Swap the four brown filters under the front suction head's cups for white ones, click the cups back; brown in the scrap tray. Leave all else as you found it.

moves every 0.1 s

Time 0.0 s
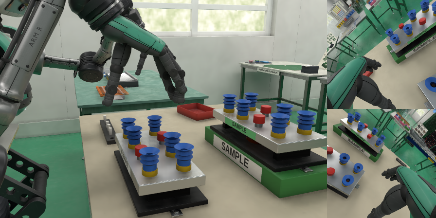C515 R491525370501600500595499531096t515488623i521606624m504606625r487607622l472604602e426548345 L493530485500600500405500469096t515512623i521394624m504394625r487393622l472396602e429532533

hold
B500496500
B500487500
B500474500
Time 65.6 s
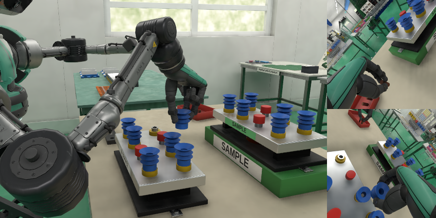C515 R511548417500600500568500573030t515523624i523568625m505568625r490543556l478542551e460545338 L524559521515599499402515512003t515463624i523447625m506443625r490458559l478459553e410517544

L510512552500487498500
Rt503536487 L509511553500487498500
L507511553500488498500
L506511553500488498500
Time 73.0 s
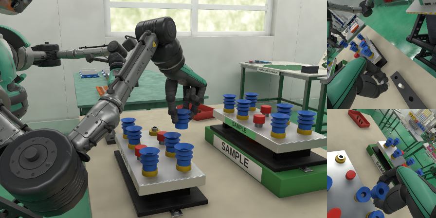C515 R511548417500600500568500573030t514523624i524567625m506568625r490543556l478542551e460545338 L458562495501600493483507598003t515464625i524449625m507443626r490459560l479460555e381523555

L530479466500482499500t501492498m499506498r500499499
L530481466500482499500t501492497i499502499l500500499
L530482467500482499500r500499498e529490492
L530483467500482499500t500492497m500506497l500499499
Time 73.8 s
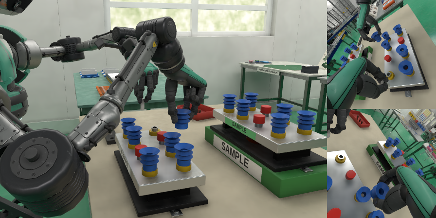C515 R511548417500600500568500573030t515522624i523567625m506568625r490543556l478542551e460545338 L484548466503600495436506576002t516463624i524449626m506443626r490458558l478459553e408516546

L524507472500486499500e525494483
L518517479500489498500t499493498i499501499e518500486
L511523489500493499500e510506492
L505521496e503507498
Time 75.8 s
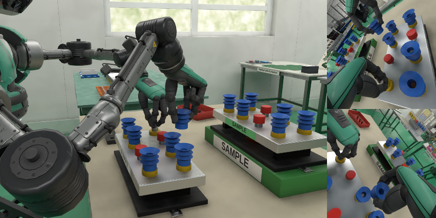C515 R511548416500600500568500573030t515522624i523567625m506568625r490543556l478542551e460545338 L492565457508600498424507565002t515463625i524449625m506443626r490458558l478459553e416520540

L500499500t500498499m500502499
Lt500501500i500499500m500499500
L500497500t500501500m500499500
L500489500t500502500i500497500m500498500
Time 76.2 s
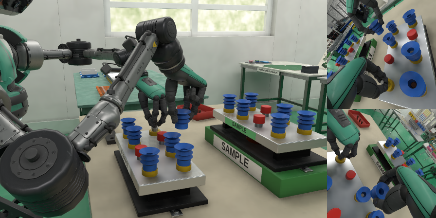C515 R511548417500600500568500573030t515522624i523567625m506568625r490543556l478542551e460545338 L492564457508600498424507565005t515464625i524448625m506441626r490458558l478459553e416520540

R499499502 L499480502500499500500t500503500i500497500m500498500
R496499510500498500500 L497476513500498500500t500505500i500490501m500495500r500500501l500500501
R491500520500494500500 L495476526499497500500t500508500i500486500m500492499r500502503e482489513
R485500534500491500500 L492482539499495501500i500489500m500495499r500502504l501502503e474493518
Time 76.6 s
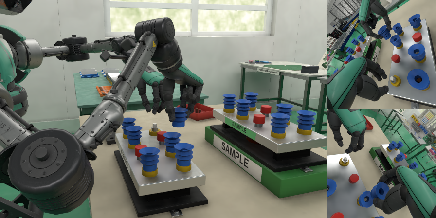C515 R509548422500600500564500577030t515522624i523567625m506568625r490543556l478542551e461546341 L490554464509600498422508562020t515471625i524437626m506434626r490459560l478459554e412516543

R480499545500488500500 L490488548499494501500r500502504l501502503e468498520
R478500549500487500500 L489494552499494502500t500501500r500501503l501501504e464500520
R478501549500487499500 L490495552499494502500r500500502l501501502e464499517
R478503548501487499500 L490496550499494501500r500500502l500500502
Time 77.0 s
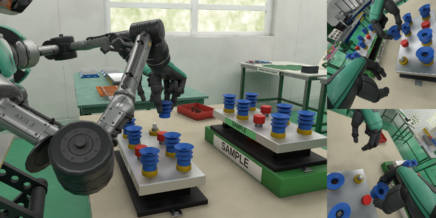C515 R500549443500600499549501587030t515522624i523567625m506568625r490543556l478542551e467548355 L486551486507600497416507554025t515473625i524434626m506434625r490460564l479461558e398515551

R479505545501487500500 L490497547499494501500
R484506535500490500500 L492498537500495501500l500500501
R490507523500494500500t502536487 L495499526500497501500r500499501
R495505510501497500500 L498499513500498501500
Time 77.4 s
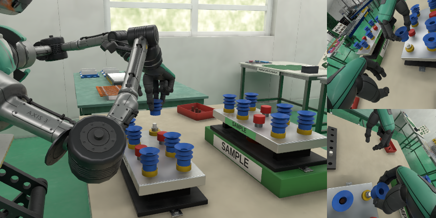C515 R494551456500600499538501593030t515522624i523567625m506568625r490543556l478542551e470549366 L483551499507600496413507549025t515473625i524434626m506434625r490460566l479461559e387516554

hold
hold
R500500500
R500501501
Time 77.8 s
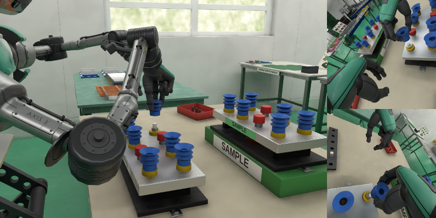C515 R494552457500600500537500593030t514522624i523567625m506568625r490543556l478542551e470549366 L483550500506600497413507549025t515473625i524434626m506434625r490460566l479461559e386516555

R500506501
R499512500
R499515500
R499515500
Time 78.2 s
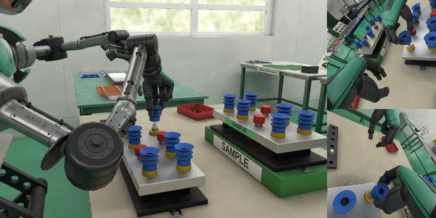C515 R494556457500600500537500593030t514522624i523567625m506568625r490543556l478542551e469551365 L483550500506600497413507549025t515473625i524434626m506434625r490460566l479461559e386516555

R499514501
R500512500
R500510500
R500509500
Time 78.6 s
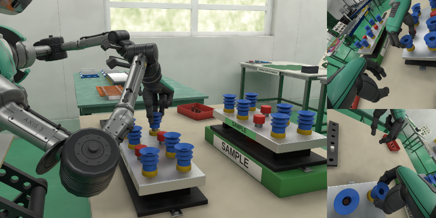C515 R494561457500600500537500593030t514522624i523567625m506568625r490543556l478542551e467554364 L483550500506600497413507549025t515473625i524434626m506434625r490460566l479461559e386516555

R500509500
R500509500
R500510500
R500512500t505536487
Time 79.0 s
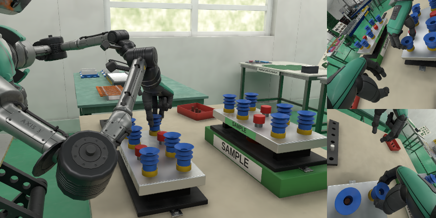C515 R494563457501600501537499593030t513522624i523566625m506568625r490543556l478542551e466555363 L483550500506600497413507549025t515473625i524434626m506434625r490460566l479461559e386516554

hold
hold
R500503500
R500499500
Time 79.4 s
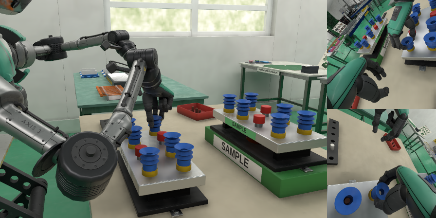C515 R494564457501600500537500593030t513522624i523566625m506567625r490543556l478542551e466555363 L483550500506600497413507549025t515473625i524434626m506434625r490460566l479461559e386516554

R500498500t506537487i498480493
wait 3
Rt505529492i497484495m500488496
R499500500t501510499i499494499m500496499
Rt500499500i500501500m500501500
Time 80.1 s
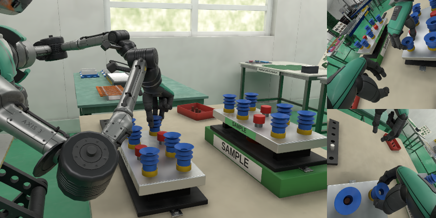C515 R494564457500600500537499593032t513521625i523567625m506568625r490543556l478542551e466555363 L483550500506600497413507549025t515473625i524434626m506434625r490460566l479461559e386516555

Rt500499500i501501500m500501500
Rt500499500i500502500m500501500
R500500500t500499500i500502500m500502500
R500499500t501496500i500506500m500506500r500499501l500499501
R500496500t502491499i500511500m500512500r500499502
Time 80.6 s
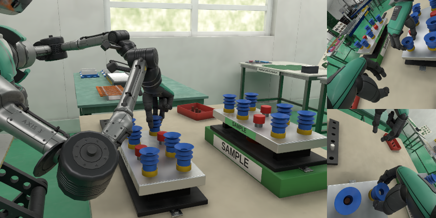C515 R494564457500600500537500593038t513518625i524571625m506572625r490543556l478541551e466555363 L483550500506600497413507549025t515473625i524434626m506434625r490460566l479461559e386516555

R500489500t502492500i500511500r500498506l501498505
R499482500t501496500r500499504l501499504
R495477498m501502500
R489476497500498500500r500498503l501499503
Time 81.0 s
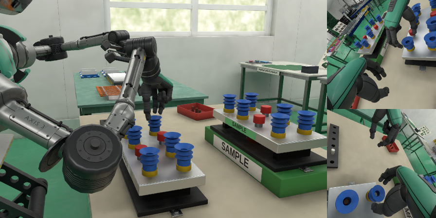C515 R492556457500600500536500593056t515511624i524582625m506582625r490541561l478540555e468552364 L483550500506600497413507549025t515473625i524434626m506434625r490460566l479461559e386516555

R478483493500497500500i500501500r500498503
R467492490500496500500r500499503
R463503488500495500500l500500502
R466510489499496501500r500501501
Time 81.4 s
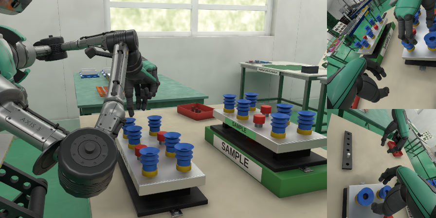C515 R479554453501600501530499595056t515511624i524582625m507582625r490539564l479539558e467553361 L483550500506600497413507549025t515473625i524434626m506434625r490460566l479461559e386516555

R477517493499497501500r500501501
R489521497r500501501
R497520499
R499516500r500500501
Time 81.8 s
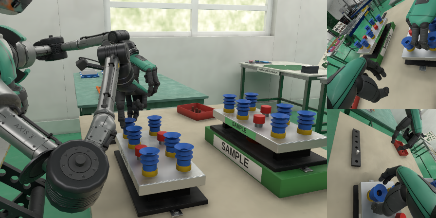C515 R475562452500600500529500596056t515511624i524582625m507582625r490540566l479539559e463556357 L483550500506600497413507549025t515473625i524434626m506434625r490460566l479461559e386516555

R500509500
R500503500
R500500500
hold
Rt500503500i500497500m500497500
R500500499t500505500i500495500m500495500
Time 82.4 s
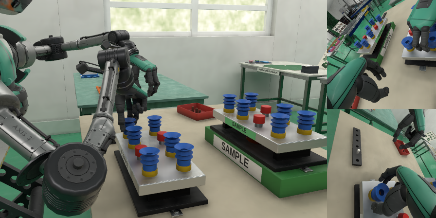C515 R474564452500600500529500596055t515512624i524582625m507582625r490540566l479539559e462557356 L483550500506600497413507549025t515473625i524434626m506434625r490460566l479461559e386516555

Rt500505500i500495500m500495500
Rt500504500i500495500m500495500
Rt500504500i500495500m500495500
Rt500504500i500495500m500495500
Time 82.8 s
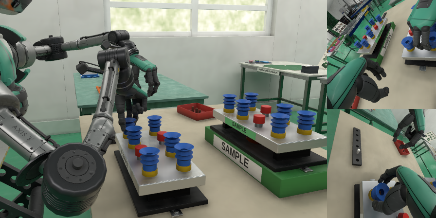C515 R474564451500600500529500596043t515517624i524575625m507575625r490540566l479539559e462557356 L483550500506600497413507549025t515473625i524434626m506434625r490460566l479461559e386516555

Rt500504500i500495500m500495500
Rt500504500i500496500m500495500
Rt500499500i500495500m500495500
Rt500499500i500496500m499500500
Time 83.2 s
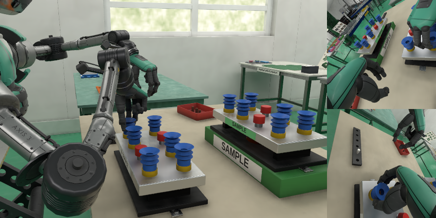C515 R474564451500600500529500596036t515519625i524569625m507571626r490540566l479539559e462557356 L483550500506600497413507549025t515473625i524434626m506434625r490460566l479461559e386516555

Ri500495500
Rt500508499i500497500m500495499
R499499499t502522495i499491497m500488496r500500498l500501498
R499493499t502524494i498490497m500488496r500500497l501500497
R500485499t502525493i498488496m500487495l501501497 L499500498500501500500
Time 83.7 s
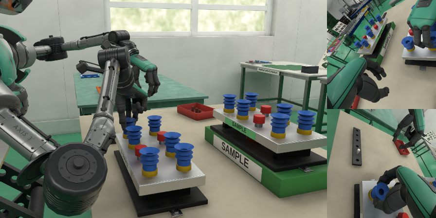C515 R475563451500600499529501596032t515522624i524568625m506570626r490540564l479539557e462557356 L483551500506600497413507549025t515473625i524434626m506434625r490460566l479461559e386516555

R500477500t502527492i498485495m500485494r500500497l501501497 L497500490500503500500
R500473498t503530490i498484495m499483493r500500497 L494500478500506500500
R505475490500503500500t503533489i498483495m499483493l500500498 L492501465500510500500
R514475481500507500500i498483494m499483493r500500497l500500498 L492502454500513500500e518498495
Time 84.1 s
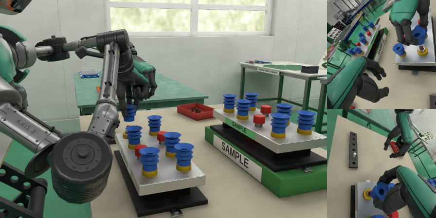C515 R475554450500600500530500595031t515522624i524567625m505569625r490540561l479540555e466553358 L481551492506600496418507556025t515473625i524434626m506434625r490460566l479461559e389517554

R523481469500511500500t504534488m500482493l500500498 L491503449500514500500e522498493
R529489459500514501500i497482494r500501497l500501498 L490503448500515500500e525499491
R531496455500516501500t504535487l500501498 L489503448500515500500
R531499454500516500500r500501498 L489503448500515500500
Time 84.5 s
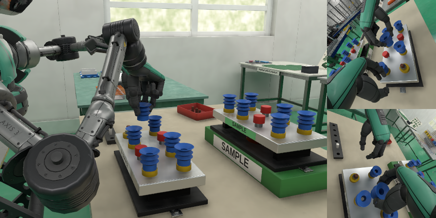C515 R488548432500600501551500586030t515523624i524567625m506569625r490541558l479541552e463550346 L476553467505600496434506574025t515473625i524434626m506434625r490460566l479461559e400516550

R531500455499515500500 L490507452499514500500
R530500458499515500500e483488469 L492512458499512500500
R524500468500512500500i497481493m500482492r499501499l500501500 L494518472499508500500
R516500478500508500500 L496521486500504500500
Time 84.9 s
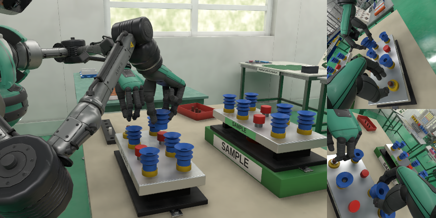C515 R500548415500600501566500575030t515523624i523568625m506569625r490541556l478542551e455545333 L473559452504600495446506584024t515473625i524434626m506434625r490460566l479461559e410519544

R507500489 L498521495
Rr500502499 L499518499
R500499500499500499500 L500511501e499502501
L500504501e499498501
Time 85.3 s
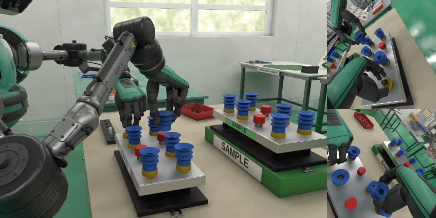C515 R501548414500600500568500574030t515523624i523568625m506569625r490543556l478542551e454545331 L473565451504600495446507584024t515473625i524434626m506434625r490460566l479461559e411521544

hold
hold
Lt500496500i500504500m500503500
L499500499t500494500i500506500m500505500
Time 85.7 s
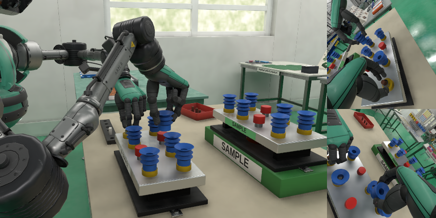C515 R501548414500600500568500574030t515523624i523568625m506569625r490543556l478542551e454545331 L473565451504600495446507584021t515471625i524435626m506435625r490460566l479461559e411521544

Lt500494500i500506500m500505500
Lt500494500i500506500m500505500
Lt500495500i500506500m500505500
Lt500494500i500506500m500505500
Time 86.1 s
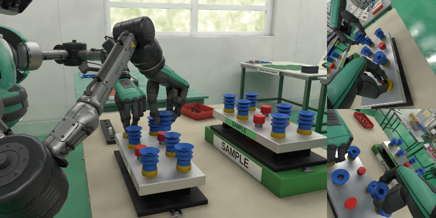C515 R501548414500600500568500574030t515523624i523568625m506569625r490543556l478542551e454545331 L473565451504600495446507584008t515465625i524442626m506441625r490460566l479461559e411521544

Lt500494500i500507500m500505500
L500498500t500497499i499502499m500501499
L500491500t500493497i499503498m500503498r500500498l500500499
L500481500t500494497i499501498r500500497l501500497
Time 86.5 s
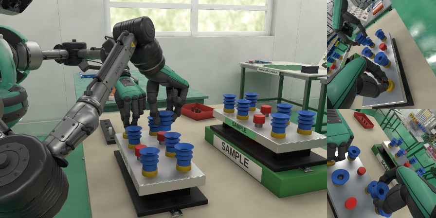C515 R501548414500600500568500574030t515523624i523568625m506569625r490543556l478542551e454545331 L473563451504600495446506584004t515463625i524446625m506442626r490460565l479461559e411520544

L501474501t500493498i500503499m500505498
L502470503500499500500r500500497
L508470511499496500500l500499498
L514473522499493499500i499502500r500499498
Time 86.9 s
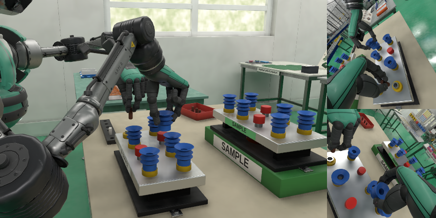C515 R501548413500600500568500574030t515523624i523568625m506569625r490543556l478542551e454545331 L475550454504600494443507582003t515462625i524447625m506442625r490460562l479460556e410516544

L522484534500489499500e489494507
L528495543500486499500e486495508
L530502546500485498500
Rt502535487i498481494 L530503547500485498500
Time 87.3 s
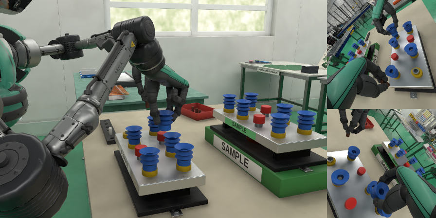C515 R501548414500600500568500574030t515523624i523568625m506569625r490543556l478542551e454544331 L487548472508600495428509569003t515462625i524447626m506442625r490459561l479460555e405515547

L530507546500485498500
L530508546499485498500
L530509546500485498500
L529510546500485498500t500493498m500506498r500500499l500500499
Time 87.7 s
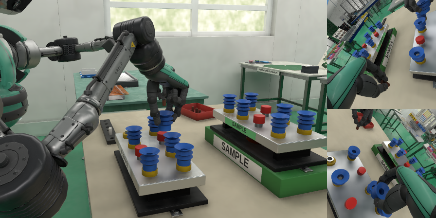C515 R501548414500600500568500574030t514523624i524567625m506569625r490543556l478542551e454545331 L500552492511599496415511551003t515462625i524447626m506442625r490459561l479460555e402517549

L527511546500485498500t500492498r500499498l500499499e498501501
L524511548500484498500l500499499
L522510549500484498500l500499499
L520511550500485498500r500500499
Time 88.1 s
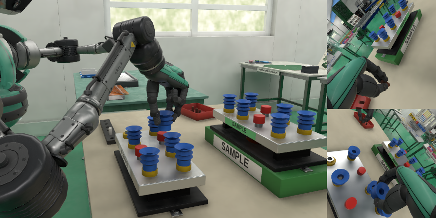C515 R501548414500600500568500574030t514523624i524567625m506569625r490543556l478542551e454545331 L511556513513599498406513530003t515462625i524447626m507442626r490458559l478459554e402518549

L518510551500485498500
Rt505535487 L516510552500485498500
L515510552500485497500e501501500
L513511552500485497500
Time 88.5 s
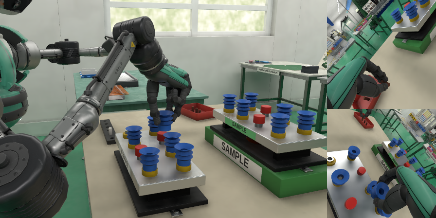C515 R501548414500600500568500574030t515523624i524567625m506569625r490543556l478542551e454545331 L518561535517599500402516509003t515462625i524447626m507442626r490458559l478459553e402520549

L512510553500484498500
L512510553500485498500
L513510552500485498500
L512512551500485498500
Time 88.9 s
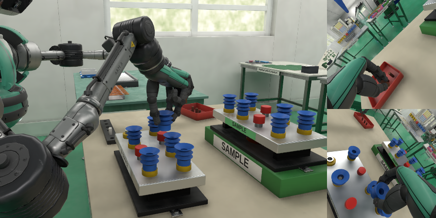C515 R501548414500600500568500574030t515523624i524567625m506569625r490543556l478542551e454545331 L523566558518598503403518486003t515462625i524447626m507442626r490458559l478459553e405522547

L512513549501486498500
L511516545501487498500
L509521534500490499500
L506526522500493499500
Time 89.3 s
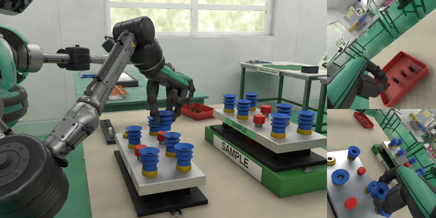C515 R501548414500600500568500574030t515523624i524567625m506569625r490543556l478542551e454545331 L527574575519598505407519470003t515462625i524447626m507442626r490458559l478459553e414525541

L503526511501496499500
L501521503
L500512500i500501499
Lt500494498m499505498
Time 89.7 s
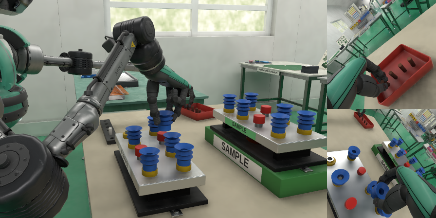C515 R501548414500600500568500574030t515523624i524567625m506569625r490543556l478542551e454545331 L527581577519598507407521468003t515462625i524447625m507442626r490458559l478459553e417529538

Lr500500501l501501501
hold
Lt499494498m500506498
hold
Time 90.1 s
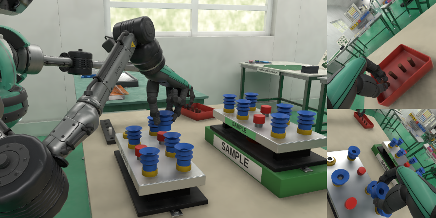C515 R501548414500600500568500574030t515523624i524567625m506569625r490543556l478542551e454545331 L527581577519598507407521468003t515462625i524447625m506442626r490458560l479460554e417529538

L500500499t500497499i500501500m500503499
Lt500499500i500499500m499500500
L500501500t500501500m500499500
Lt500501500i500498500m500498500
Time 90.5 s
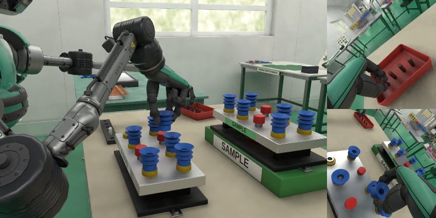C515 R501548414500600500568500574030t515523624i524567625m506569625r490543556l478542551e454545331 L528582577520598507407521468005t515464625i524446625m506441626r490458560l479460554e417530538

L500494499t500502500i500497500m500497500
L499484498500501500500t500503500i500497500m500497500e496489505
L497478493500504500500t500508499i500490500m500492499r500500502l500500502
L493479484500509500500t500508499i500490500m500494499r500502503l500501502
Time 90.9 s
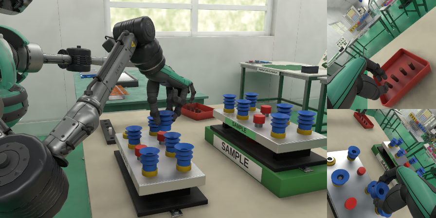C515 R501548414500600500568500574030t515523624i524567625m506569625r490543556l478542551e454545331 L527576576520598506407521471013t515467625i524441625m506437626r490458560l479460555e415526540

L490486474501513501500m500496499r500501505l500502503
L489492468501516501500r500501503l500501503
L488496465500518501500l500500502
L488498465500519502500r500500502
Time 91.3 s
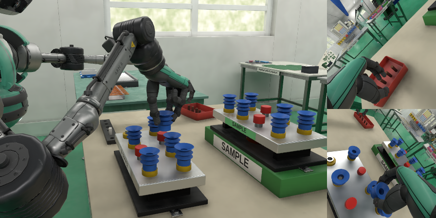C515 R501548414500600500568500574030t515523624i524567625m506569625r490543556l478542551e454545331 L522572561519598503402520495025t515473624i524434625m506433625r491460565l479461558e406526546

L488499465500519502500l500500501
L488500464500519501500m501501500
L487500464500519501500i499500500
L487499464500519502500
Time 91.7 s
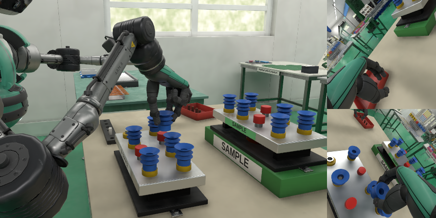C515 R501548414500600500568500574030t515523624i524567625m506569625r490543556l478542551e454545331 L517572546518598499404518522024t515473624i524434625m507434625r491460566l478461559e402527548

L487499464500519502500e496499502
L487500465500518501500
L486500466501518501500
L484500468501519502500
